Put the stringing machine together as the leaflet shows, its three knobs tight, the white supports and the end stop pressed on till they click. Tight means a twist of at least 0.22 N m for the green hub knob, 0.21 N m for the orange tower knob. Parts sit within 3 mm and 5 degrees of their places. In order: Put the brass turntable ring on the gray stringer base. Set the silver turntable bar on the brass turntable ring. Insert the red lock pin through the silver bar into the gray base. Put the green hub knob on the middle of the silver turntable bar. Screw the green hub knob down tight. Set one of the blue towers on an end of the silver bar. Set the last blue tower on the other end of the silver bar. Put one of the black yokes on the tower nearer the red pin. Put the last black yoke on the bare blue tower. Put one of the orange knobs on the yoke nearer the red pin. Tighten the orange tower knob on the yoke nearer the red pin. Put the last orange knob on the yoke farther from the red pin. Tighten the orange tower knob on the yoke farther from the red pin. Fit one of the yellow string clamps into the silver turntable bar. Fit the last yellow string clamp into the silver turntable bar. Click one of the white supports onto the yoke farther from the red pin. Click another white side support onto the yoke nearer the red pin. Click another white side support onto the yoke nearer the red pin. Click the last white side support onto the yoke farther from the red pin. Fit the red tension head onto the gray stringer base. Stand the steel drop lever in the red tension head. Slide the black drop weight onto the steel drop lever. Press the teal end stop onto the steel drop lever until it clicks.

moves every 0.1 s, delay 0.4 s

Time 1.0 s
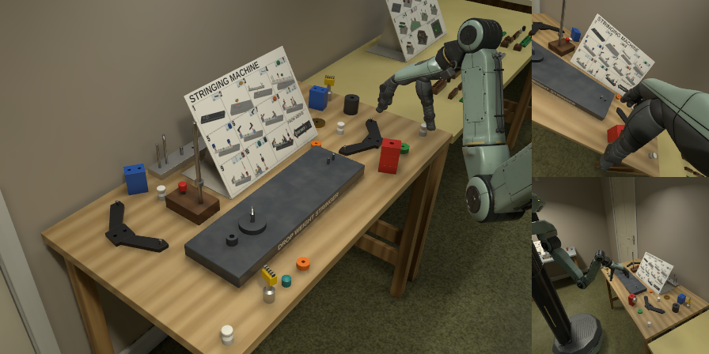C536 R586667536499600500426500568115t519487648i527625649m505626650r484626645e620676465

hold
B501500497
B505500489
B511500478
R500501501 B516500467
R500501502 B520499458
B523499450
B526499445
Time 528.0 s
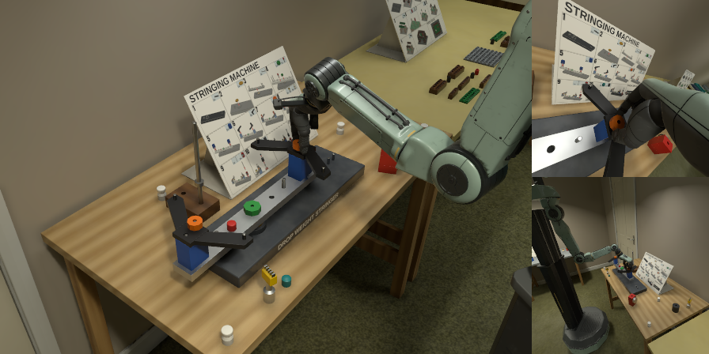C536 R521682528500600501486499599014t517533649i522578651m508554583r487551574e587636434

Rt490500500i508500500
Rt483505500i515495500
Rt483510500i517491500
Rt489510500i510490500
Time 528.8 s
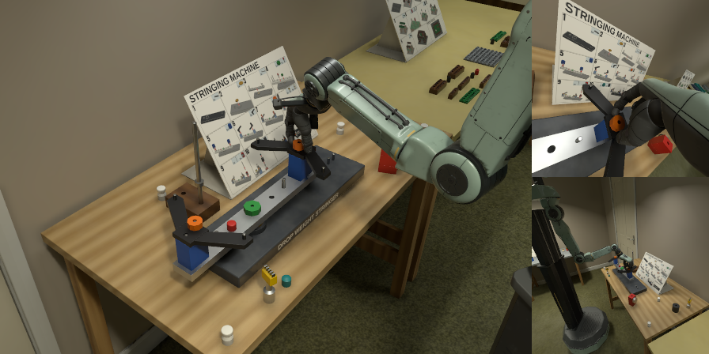C536 R521682528500600501486499599010t501535649i538575650m508554583r487551574e587636434

Rt509504500i495494498
Rt510503499i494495497
Rt511503499i493495497
Rt512504498i492495497
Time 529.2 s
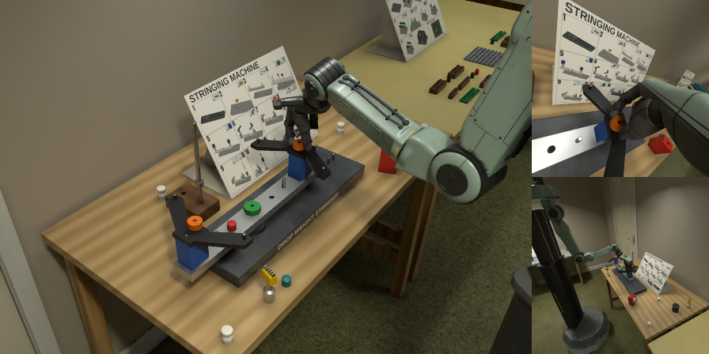C536 R521682528500600501486499599001t502542649i538569650m508554583r487551574e587636434

Rt512505498i491494497
Rt512506498i492493498
Rt511508498i494492498
Rt509509498
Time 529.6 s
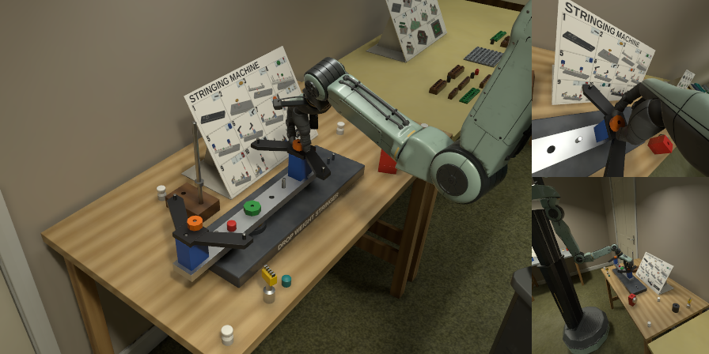C536 R521682528500600501486499599007t507537649i532574650m508554583r487551574e587636434

Rt504499500i498501500
Rt502496500i499504500
Rt500496500
Rt494498500i505502500
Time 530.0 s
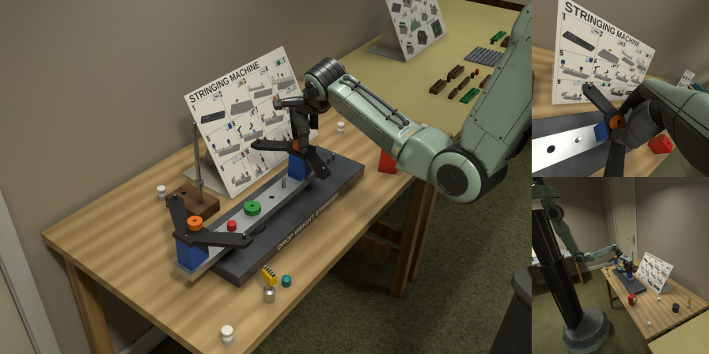C536 R521682528500600501486499599013t517533649i522577651m508554583r487551574e587636434

Rt486503500i513497500
Rt482508500i517492500
Rt485510499i513491499
Rt495510499i505491499
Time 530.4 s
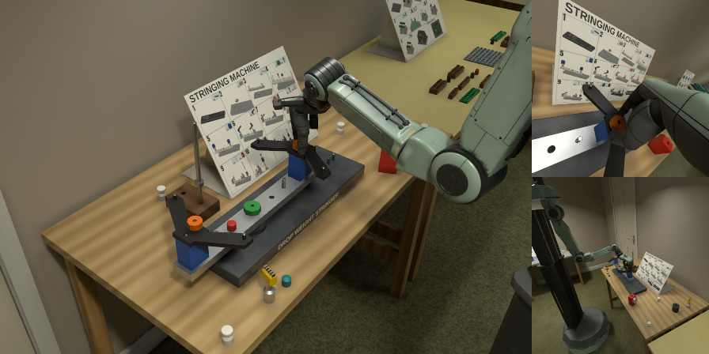C536 R521682528500600501486499599019t519529649i521581651m508554583r487551574e587636434

Rt504510500i498491499
Rt508509500i494490498
Rt508505500i494493498
Rt508504500
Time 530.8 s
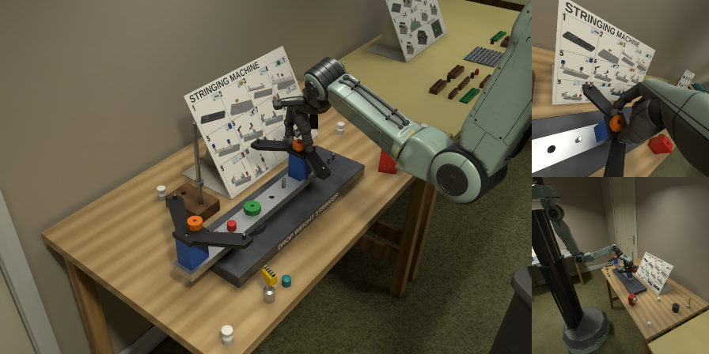C536 R521682528500600501486499599007t499537649i539573650m508554583r487551574e587636434

Rt509504500i494494498
Rt510504499i493495497
Rt512503499i492495497
Rt513504498i492494497
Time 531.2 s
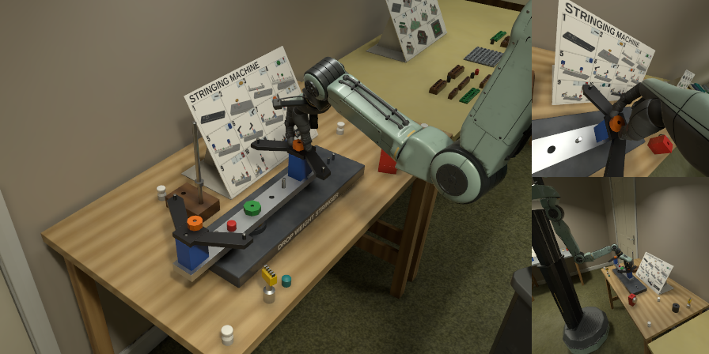C536 R521682528500600501486499599002t502541649i537570651m508554583r487551574e586636434

Rt513505498i492493497
Rt511507498i492492497
Rt509508498
Rt504499500i497500500
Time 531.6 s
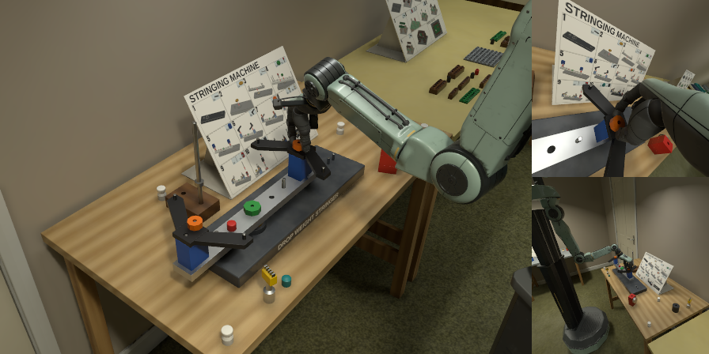C536 R521682528500600501486499599010t510536649i529576651m508554583r487551574e587636434

Rt502497500i499503500
Rt502496500i500504500
R500500500t497497500i503502500
Rt489500500i510499500
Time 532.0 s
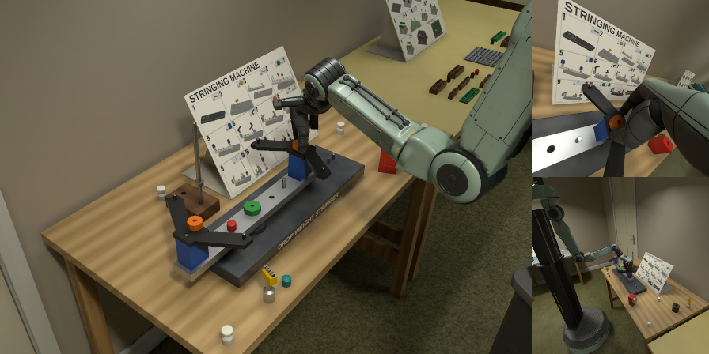C536 R521682528500600501486499599013t519533649i520577650m508554583r487551574e587636434

Rt482506500i516494500
Rt483510500i516491500
Rt491510499i509491499
Rt500510499i500491498
